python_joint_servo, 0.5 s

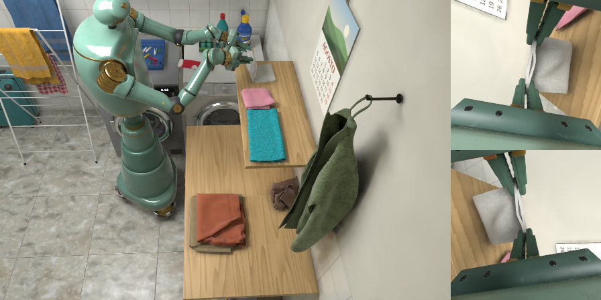R joints 54 4 -32 90 29 -76 -43, 660 -43 1378, 91 26 -31, 31 5 95, 4. L joints 58 9 -40 90 32 -76 -34, 660 46 1377, 92 -25 -32, -32 4 -95, 6. Torso joints 557. Base. Camera 432 -1412 2450, 6 60 -80, 100 -5 3
right.servo_j([0.945, 0.074, -0.563, 1.567, 0.505, -1.325, -0.747])
right.gripper.move(0.004)
left.servo_j([1.018, 0.165, -0.695, 1.566, 0.554, -1.325, -0.597])
left.gripper.move(0.006)
torso.move(0.557)
base.move(0.000, 0.000, 0.000)

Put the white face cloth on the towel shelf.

right.servo_j([0.935, 0.071, -0.557, 1.577, 0.527, -1.359, -0.737])
right.gripper.move(0.000)
left.servo_j([1.008, 0.164, -0.697, 1.577, 0.565, -1.350, -0.590])
left.gripper.move(0.007)
